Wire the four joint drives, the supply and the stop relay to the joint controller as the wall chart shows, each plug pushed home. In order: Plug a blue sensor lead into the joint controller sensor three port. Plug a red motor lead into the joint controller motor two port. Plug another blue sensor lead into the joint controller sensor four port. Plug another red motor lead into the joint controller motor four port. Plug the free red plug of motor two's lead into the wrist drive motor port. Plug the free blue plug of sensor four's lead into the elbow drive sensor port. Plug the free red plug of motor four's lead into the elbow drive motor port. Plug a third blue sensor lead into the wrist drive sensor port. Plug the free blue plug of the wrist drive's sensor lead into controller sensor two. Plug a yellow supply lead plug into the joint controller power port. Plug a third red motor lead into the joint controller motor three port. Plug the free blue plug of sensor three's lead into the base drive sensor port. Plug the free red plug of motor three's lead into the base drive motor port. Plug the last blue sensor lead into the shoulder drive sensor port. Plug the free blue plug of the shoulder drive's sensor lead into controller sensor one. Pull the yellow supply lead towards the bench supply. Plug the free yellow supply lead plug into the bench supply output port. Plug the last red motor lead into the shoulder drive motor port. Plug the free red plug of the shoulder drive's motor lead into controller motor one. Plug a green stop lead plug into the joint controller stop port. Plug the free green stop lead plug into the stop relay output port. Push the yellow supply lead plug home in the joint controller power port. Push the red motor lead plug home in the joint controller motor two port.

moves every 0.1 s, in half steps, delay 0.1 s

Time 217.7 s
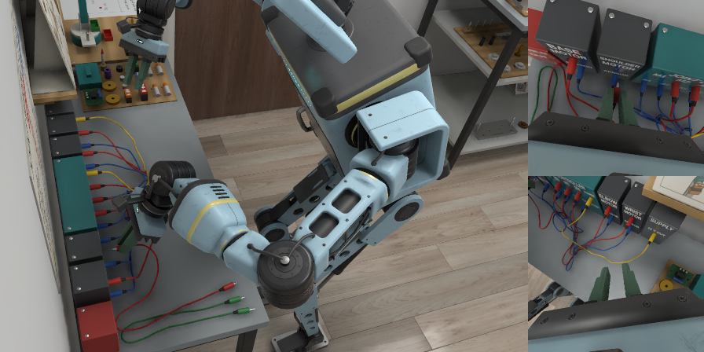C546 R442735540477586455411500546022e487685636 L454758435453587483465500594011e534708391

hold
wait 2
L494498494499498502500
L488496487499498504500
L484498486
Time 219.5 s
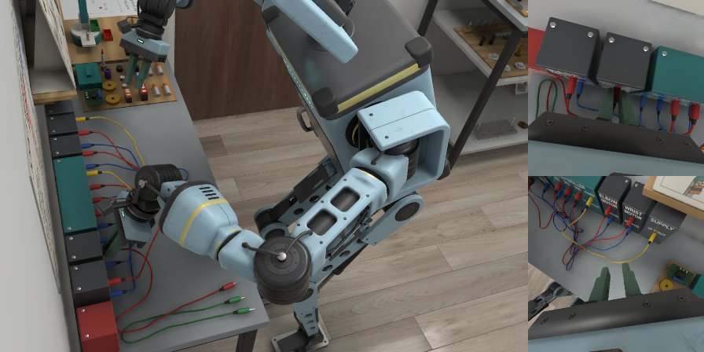C546 R442734541476586455411500546022e487685636 L447757431452586482464500593011e532708392

hold
L495500496
L504500499
L506500502
hold
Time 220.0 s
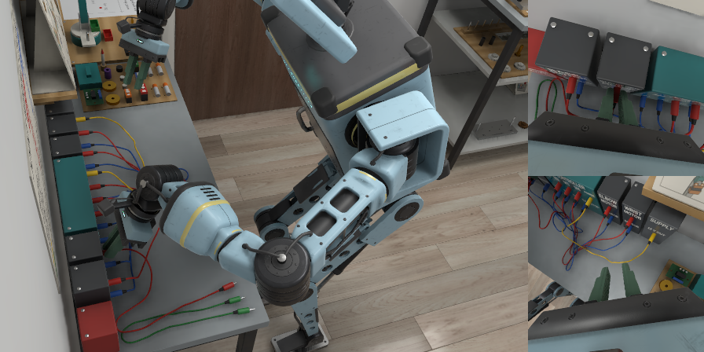C546 R442735540477586455411500546022e487685636 L447757431450585481464499593011e533708392

L506500502501500498500
hold
hold
L504500501501500498512
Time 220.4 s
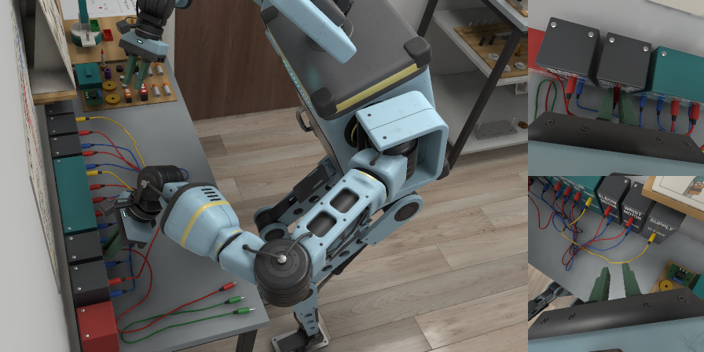C546 R442735540477586455411500546022e487685636 L447757431450585481464499593011e533708392

L502500501
hold
hold
hold
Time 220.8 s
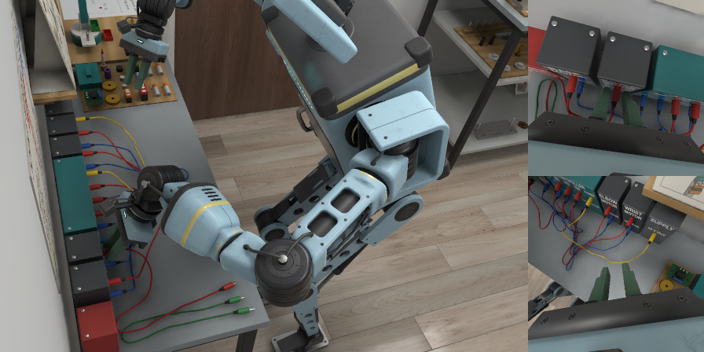C546 R442735540477586455411500546022e487685636 L447757431451585482464499593023e533708392

hold
hold
L508484503e501486496
L519468507500502500500
L538458507500516500500
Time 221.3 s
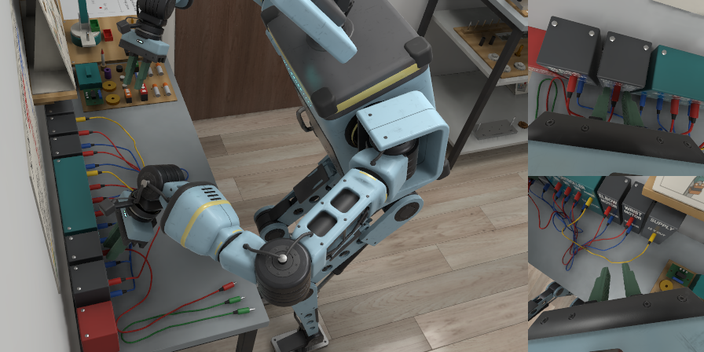C546 R442734540477586455411500546022e487684636 L448754431451585482464499593023e534706391

L557458508501534498500
L566472501501560496500
L570496496501580496500e593480442
L569508493503584499500e592474451
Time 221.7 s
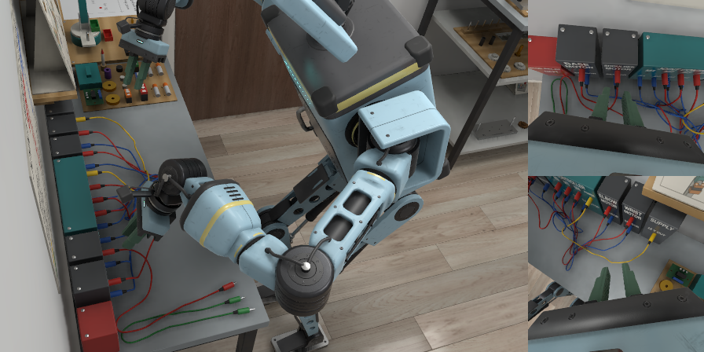C546 R442735541477586455411500546022e487684636 L461748432448586499497500600023e549701380

L564508494503580499500e581476464
L560506494501578498500
L557508495501574498500
L557510495501572496500
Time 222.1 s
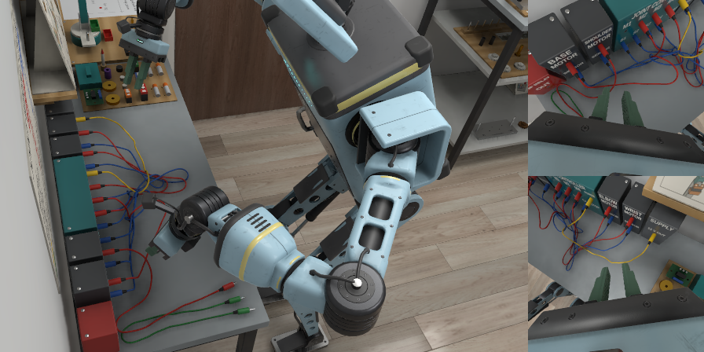C546 R442735540477586455411500546022e487684636 L475749431457586528555500584023e564698374

L558508493501574498500
L562508493501578498500
L567510492501584498500
L570510494501590498500e500504500
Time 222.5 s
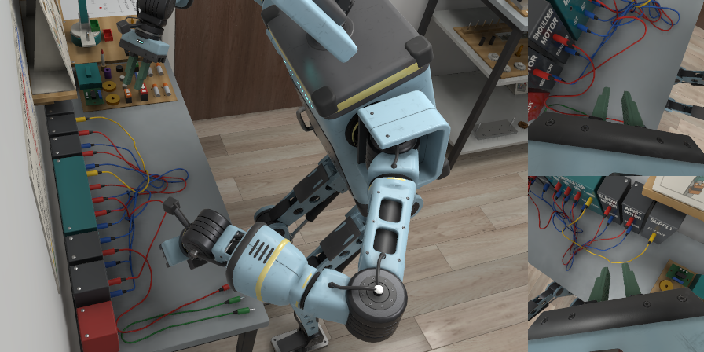C546 R442735540477586455411500546022e487684636 L488751429480586546592500540023e569699373

L575514493501596498500e489500502
L575514493500598500500e482502504
L569518491500598500500e476510506
L558532491498598499500e462514512
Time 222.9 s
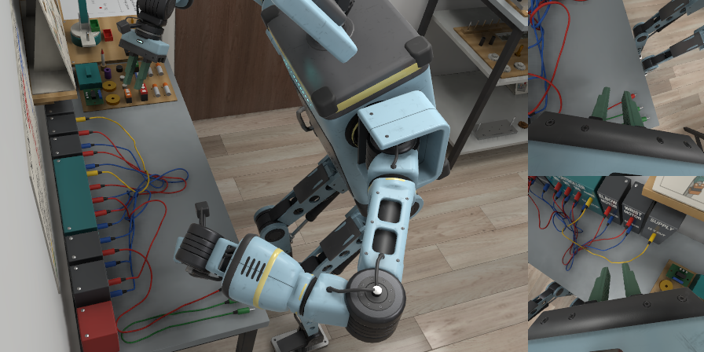C546 R442735540477586455411500546022e487685636 L504754428515586548595501469023e566700374

L541542494498592499500e450512516
L521544495499576497500e449510518
L507536498501552498500e458510517
L501520498500526500500
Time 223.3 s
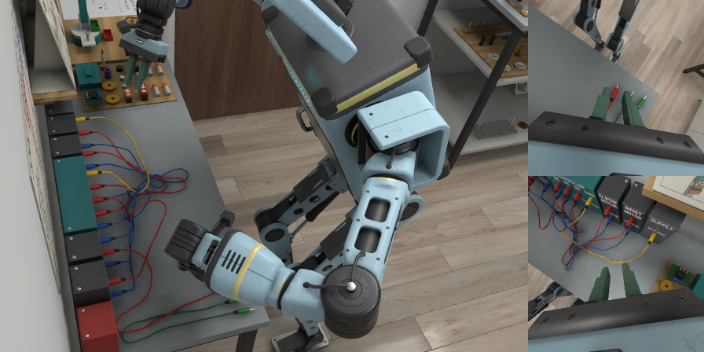C546 R442734540477586455411500546022e487684636 L512763427540586530559500419023e556702377

hold
hold
hold
hold
hold
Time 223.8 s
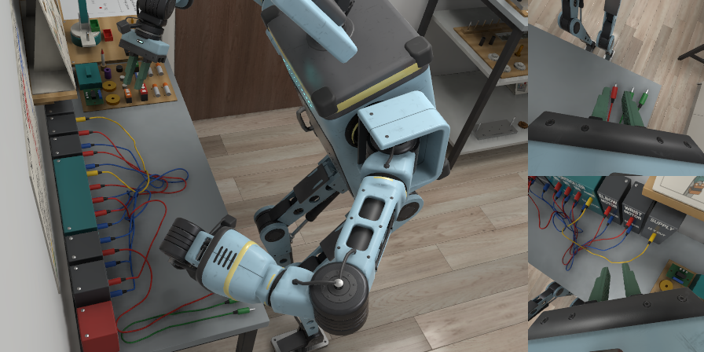C546 R442735540477586455411500546022e487684636 L512764426542586527554500416023e556702377

hold
L503516503
L507534505
L507542505
L504540501
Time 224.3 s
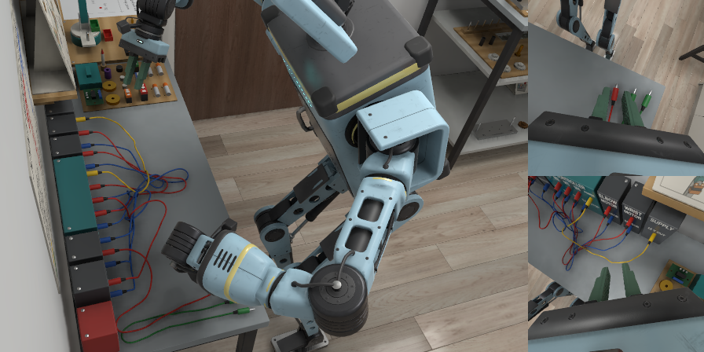C546 R442735540477586455411500546022e487684636 L513770427542586527554500416023e556705378

L502532501
L500522500
L500512500
hold
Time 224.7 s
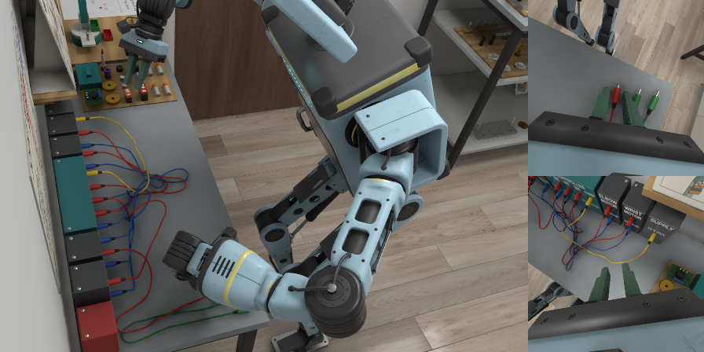C546 R442735540477586455411500546022e487684636 L513775427542586527554500416023e555707379

L500502500499500502477
hold
hold
hold
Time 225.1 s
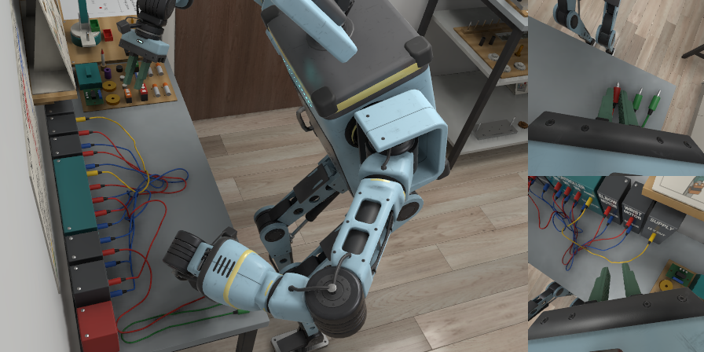C546 R442735541477586455411500546022e487684636 L513775427541587527554501416011e556707378

hold
hold
L501482498498486499500
L500462500498468499500
L494440504500450500500
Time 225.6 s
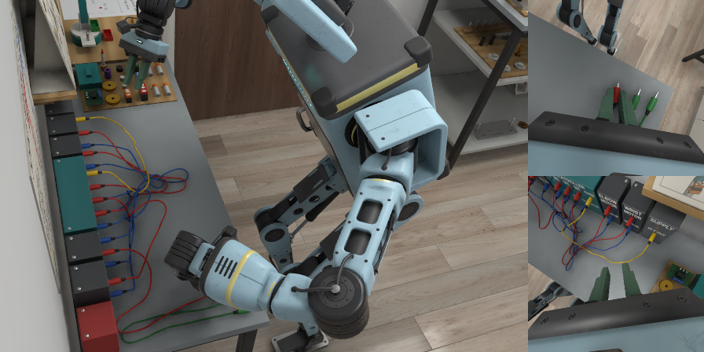C546 R442735540477586455411500546022e487685636 L513771427538587531563500423011e558706377

R500500500 L486430508500436500500e544466480
L464438517499422502500e535470485
L441452527499412502500e522482491
L426464533500408500500e508488496
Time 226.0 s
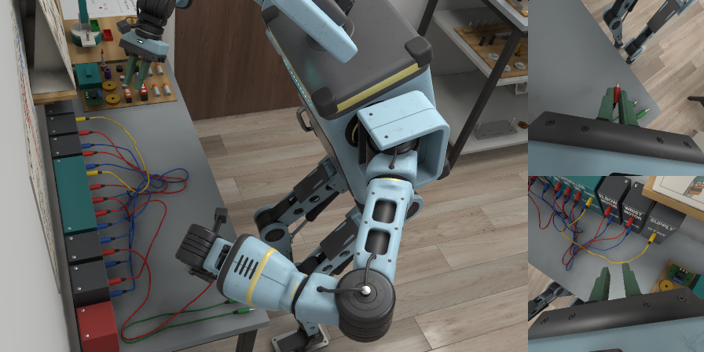C546 R442735540477586455411500546022e487685636 L505758431515587546595500470011e566700374

L422474533500408500500e498492499
L424478532499414502500e491492501
L427482531499416502500
L430486528497420501500
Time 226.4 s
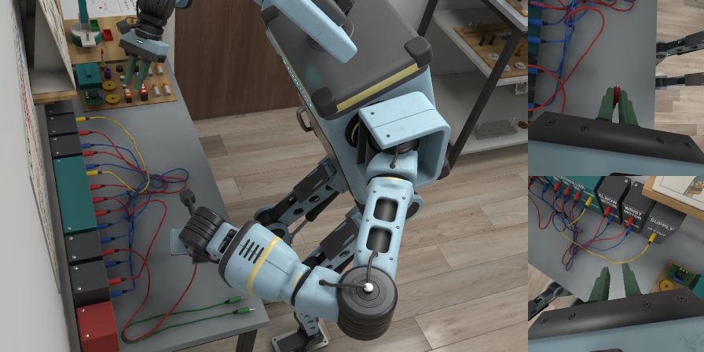C546 R442735540477586455411500546022e487685636 L489753438483587546594499535011e564698374

L435490527497426501500
L437492526499428502500
L437494528499426502500e449526522
L438496529497426501500e438558537
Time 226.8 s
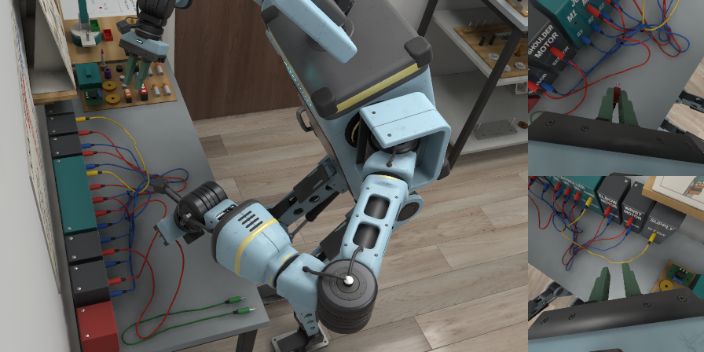C546 R442735540477586455411500546022e487685636 L474751444461587530561500580011e554701378

L433500531497420501500e427580554
L426500533497412501500e409568573
L422508527497410503500
L421522518497414503500
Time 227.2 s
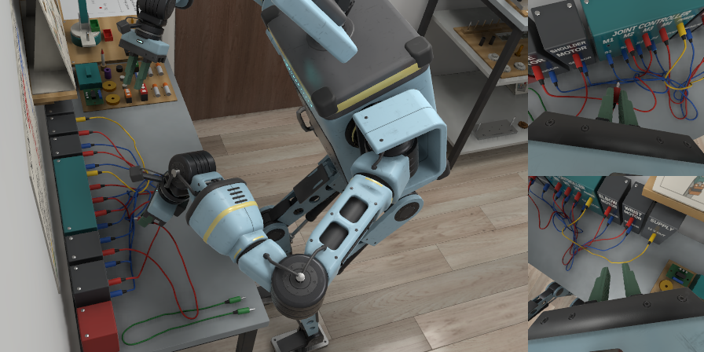C546 R442735540477586455411500546022e487684636 L458751450451587501501500600011e535714392

L436534506497432501500
L456534497497456501500
L477526492499478502500
hold
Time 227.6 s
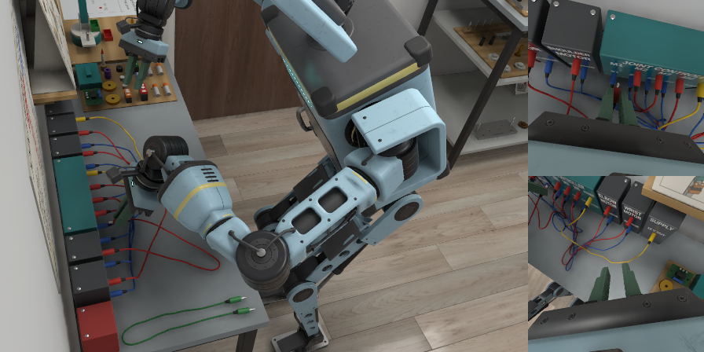C546 R442735540477586455411500546022e487684636 L448758450454587483465500594011e525718404

hold
hold
hold
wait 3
L494498494500498500500
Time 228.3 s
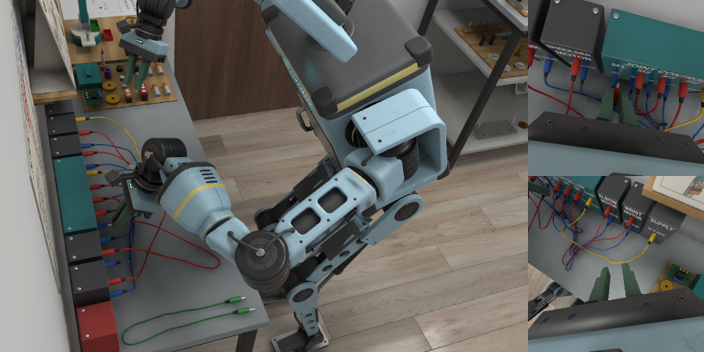C546 R442735540477586455411500546022e487684636 L448758450454587483465500594011e525719404

L486496486
L484496486
L483498488
L484498492e493490502
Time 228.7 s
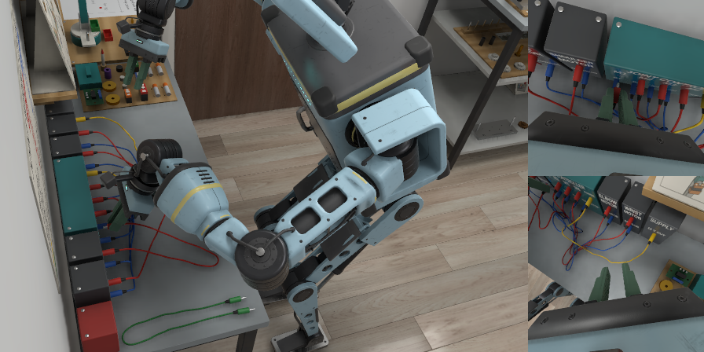C546 R442735540477586455411500546022e487684636 L445758448454587482464500593011e525718404

L487498495
L489500496
L487500495499498502500
L486500493
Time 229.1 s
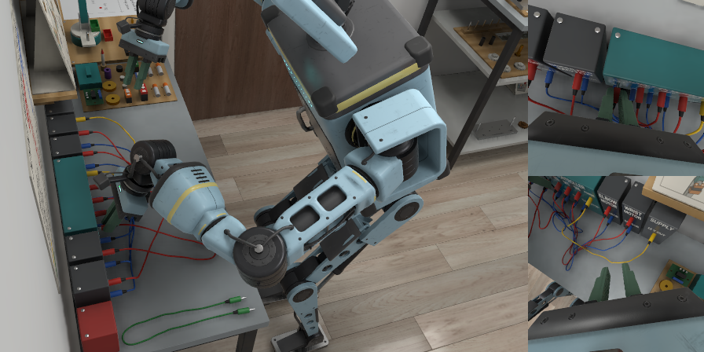C546 R442735540477586455411500546022e487684636 L443757447454587482464500593011e524717405

L482500491
L480500491
L478500490499500504500
L484500492
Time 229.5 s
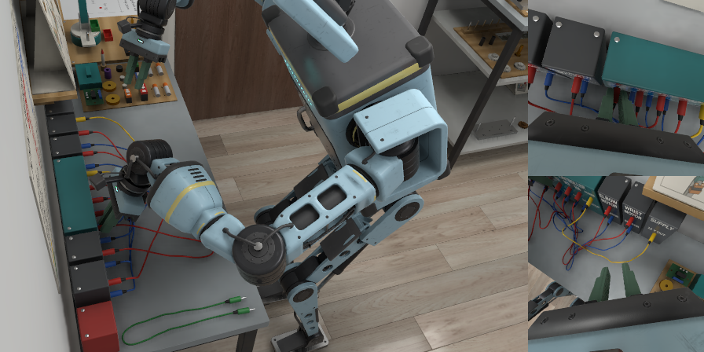C546 R442734541476586455411500546022e487684636 L441757446455587482464500593011e523716406

hold
hold
L495500496
L504500499
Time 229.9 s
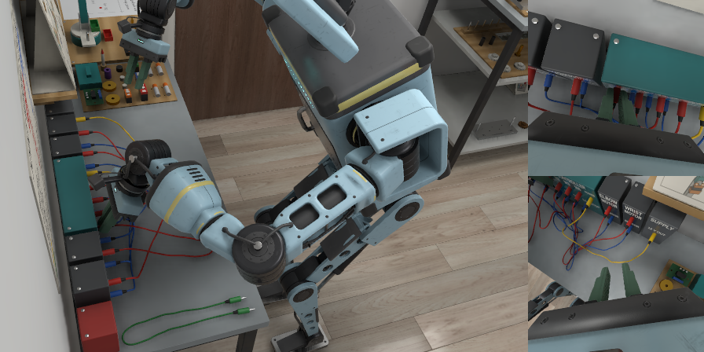C546 R442734541476586455411500546022e487684636 L441757446455587482464500593011e523716406

L506500500499500502500
hold
hold
hold
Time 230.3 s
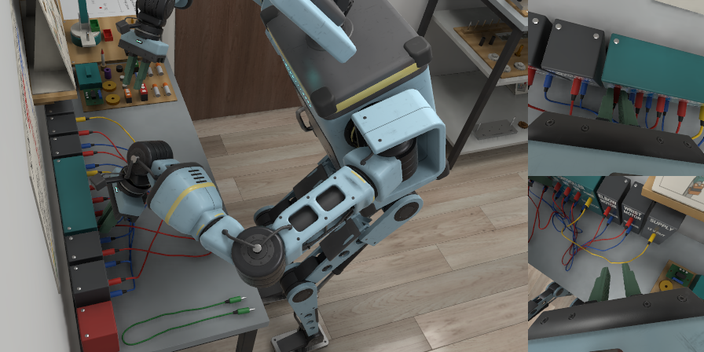C546 R442735540477586455411500546022e487684636 L441757446453586482464500593011e524717405

hold
L504500499501498498512
L503500499
hold
L500500500
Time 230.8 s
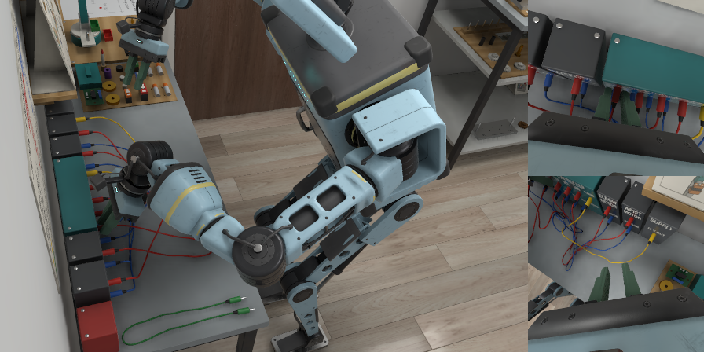C546 R442735540477586455411500546022e487684636 L441757446454587482464500593023e524717405

hold
hold
hold
L509484503
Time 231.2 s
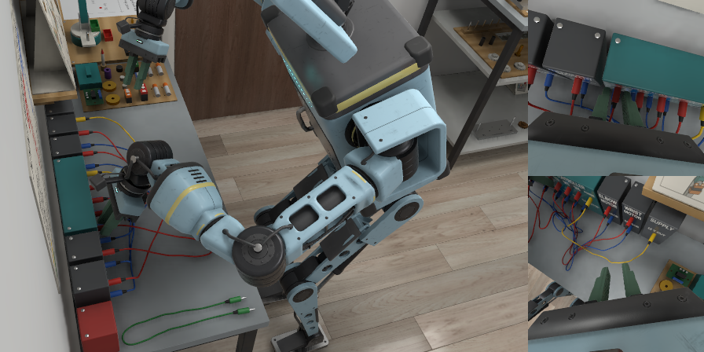C546 R442735540477586455411500546022e487684636 L441757446454587482464500593023e524717405

L521468508500504500500
L542456501500518500500
L562456488501536498500e546476438
L576476468501564498500e583476411
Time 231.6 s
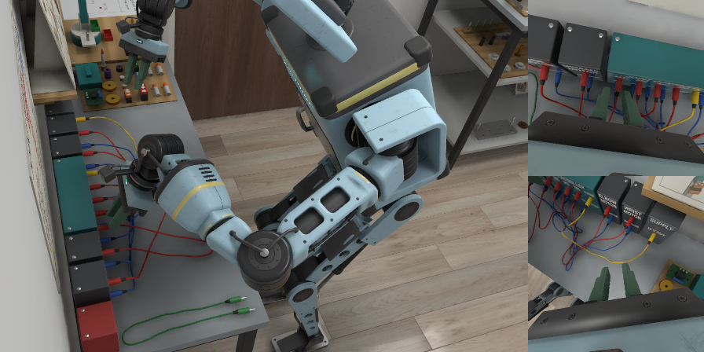C546 R442735541477586455411500546022e487685636 L450749446452587488477500597023e529713398

L585498452501586498500e619470396
L582508449501586496500e618450409
L571506456503578499500e599434432
L564506459503572499500e586444450
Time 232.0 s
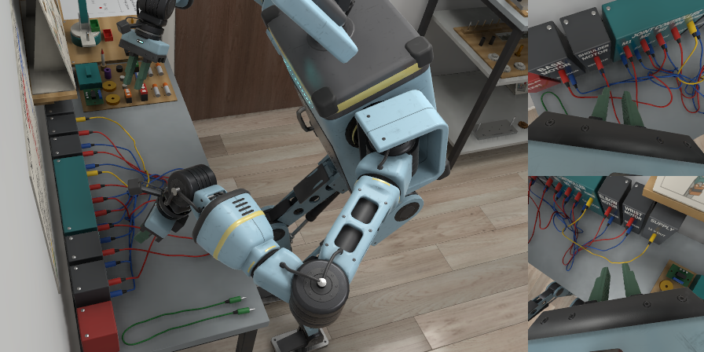C546 R442735540477586455411500546022e487684636 L467749436454587518538501593023e553703379

L564506459503570497500e576468466
L564506459503568497500
L564508459503568499500
L566508460503570499500
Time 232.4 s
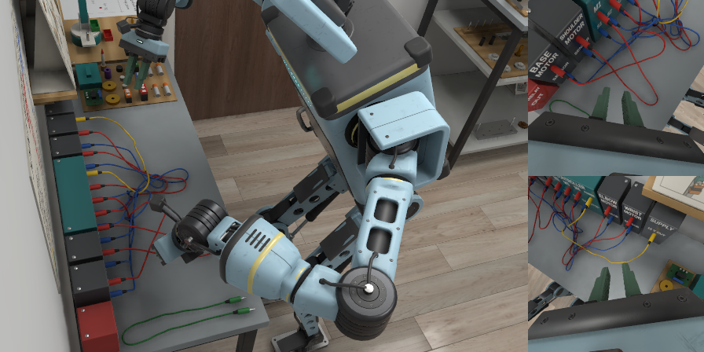C546 R442735540477586455411500546022e487685636 L481750427469587539579500561023e567699373

L568506461501572498500
L571508458500576500500
L577510453502584501500
L585510448501592498500e511494498
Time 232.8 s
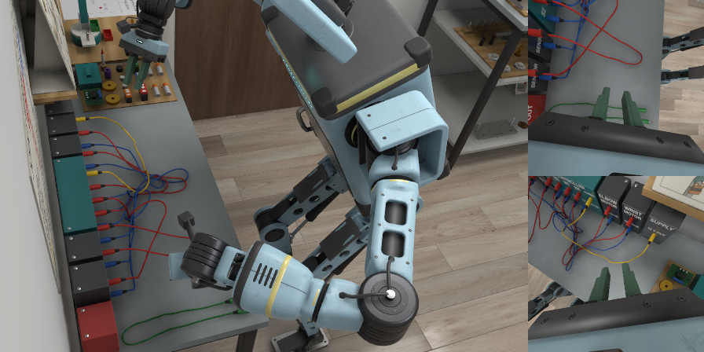C546 R442735540477586455411500546022e487685636 L497752418496587550600501507023e574699372

L591512444501598498500e507492498
L594514441501602498500e500498500
L582526449501604498500e489506502
L562538459499604497500e477512504
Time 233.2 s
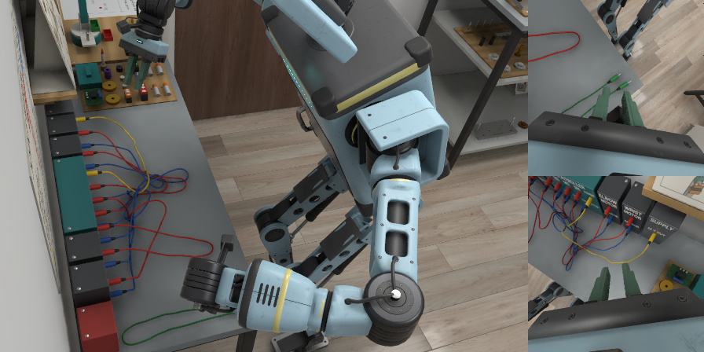C546 R442735540477586455411500546022e487685636 L517756406531587539578501437023e575699372

L537546475499592497500e468516507
L515544488499570497500
L504530495498542499500
hold
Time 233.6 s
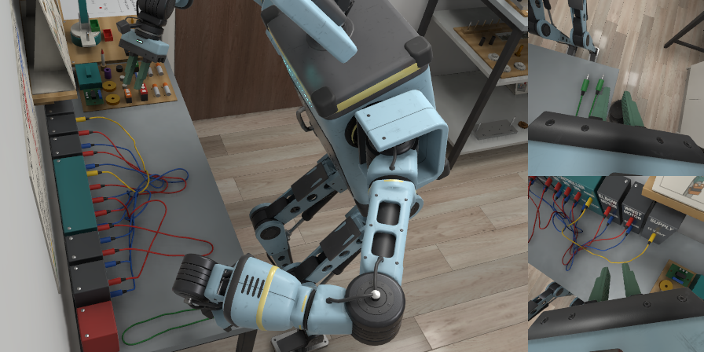C546 R442735540477586455411500546022e487685636 L521764402547586518535500406023e568702373

L500502500
hold
hold
B500496500
B500489500
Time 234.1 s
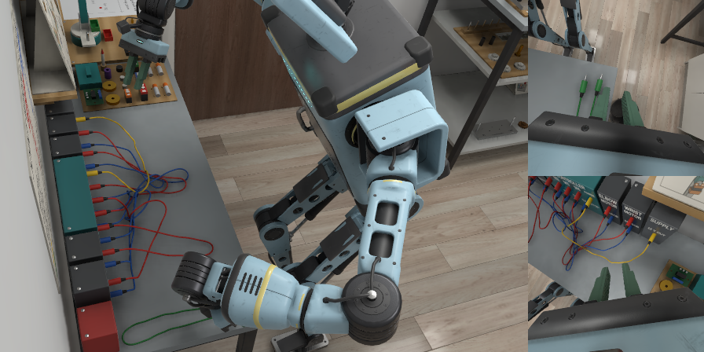C546 R442735540477586455411500546022e487685636 L521765403547587517534500406023e568702374

B500481500
B500475500
B500473500
L500500500500502500500 B500475500
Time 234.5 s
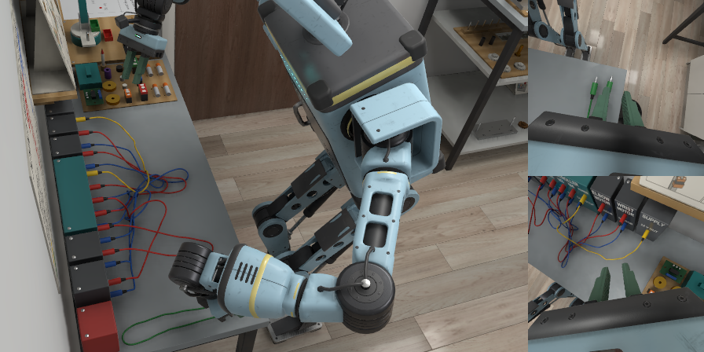C546 R439735549477586455411500546022e483685645 L518765411547587517534500406023e565702383

B500481500
B500488500
hold
hold
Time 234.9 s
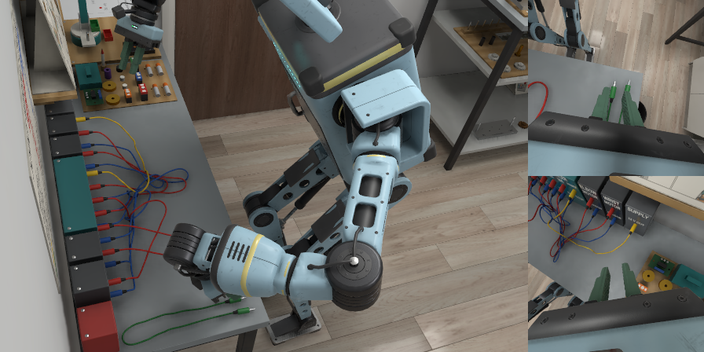C546 R436735556477586455411500546022e481685651 L516764418547587516533500406023e563702389

hold
hold
hold
L501500503
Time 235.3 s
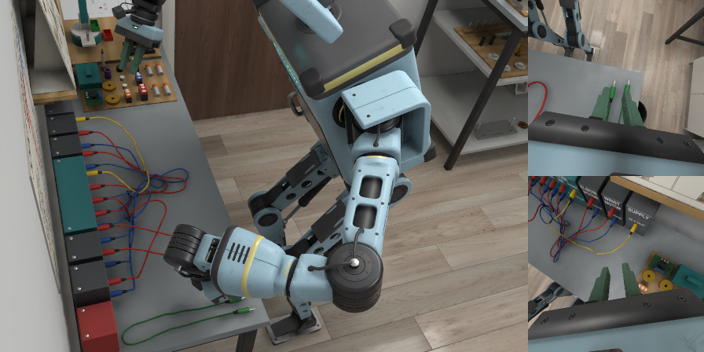C546 R436735555477586455411500546022e481685651 L516765417547587517533500406023e563702389

L501500503
L501500503500498500500
hold
hold
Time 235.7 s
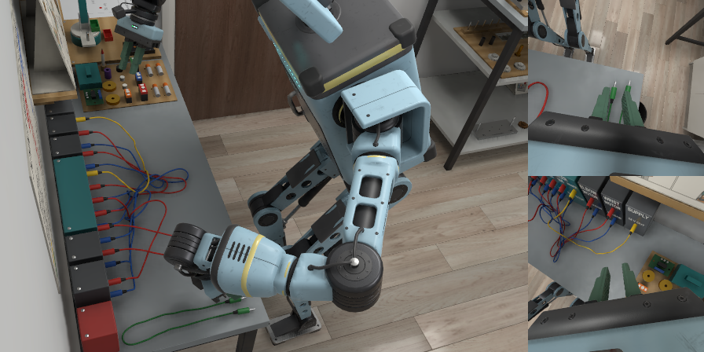C546 R436735555477586455411500546022e481685651 L516765418547587517534500406023e563702389

hold
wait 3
L500508500504500489500
L502518501508500477500
L501532503509500476500
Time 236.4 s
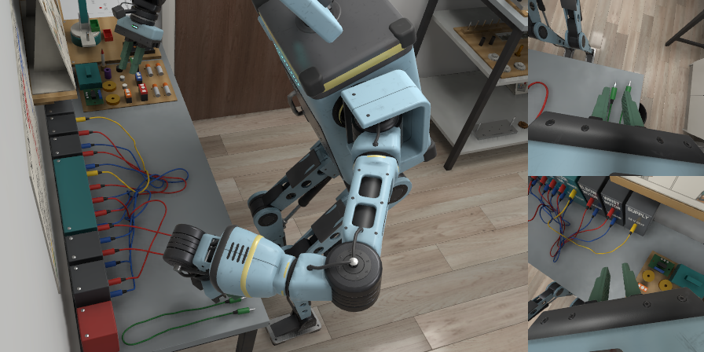C546 R437735556477586455411500546022e481685651 L516766418552583519534500406023e559704390

L501540503508500479500
L502538501504500489500
L500532500501500496500
L500520500
